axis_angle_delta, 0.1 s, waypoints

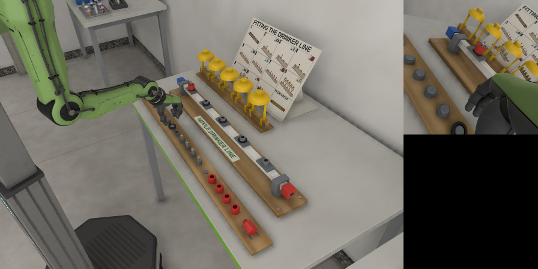R 425 -134 60, 0 0 -100, 100 5 0, 43, tips 15 18 124, 24 76 125, 6 76 125, -10 40 66. Base. Camera -214 -915 786, 55 54 -63, 66 -75 -7

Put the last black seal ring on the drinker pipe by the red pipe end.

position: 0.1 0.1 -1.4; rotation: -0.83 -0.01 -0.56 0.2; gripper: 4.2; thumb: 0.0 0.0 0.0; index: 0.0 0.0 0.0; middle: 0.0 0.0 0.0; ring: 0.0 0.0 -0.1
